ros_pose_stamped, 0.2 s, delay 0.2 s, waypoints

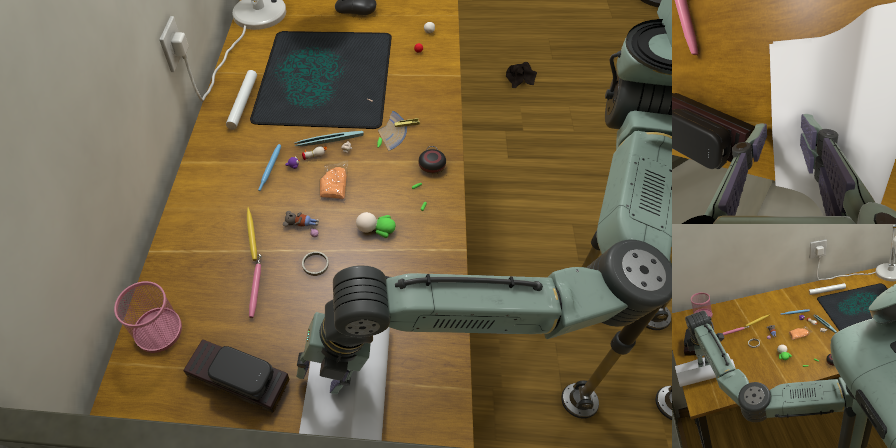R 736 435 27, 29 0 -96, -96 3 -29, 43. Camera 615 789 888, 12 -60 -79, -99 -11 -7
pose: {position: {x: 0.7364, y: 0.4349, z: 0.0271}, orientation: {x: -0.690, y: 0.708, z: -0.104, w: 0.104}}
gripper: {position: 0.0434}

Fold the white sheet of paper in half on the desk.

pose: {position: {x: 0.7203, y: 0.4351, z: 0.0311}, orientation: {x: -0.681, y: 0.698, z: -0.159, w: 0.156}}
gripper: {position: 0.0681}
